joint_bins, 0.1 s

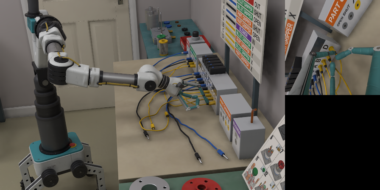R joints 116 103 -119 83 -93 19 -1, 584 -752 64, 82 -28 -50, -47 16 -87, 12, tips 0 6 197, 14 8 146, -13 8 146. Torso joints 251. Base. Camera -242 -2065 877, 33 83 -45, 91 -40 -6

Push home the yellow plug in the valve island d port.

128 126 127 126 131 128 126 0 128 128 128 128 128 128 128 128 128 128 128 128 128
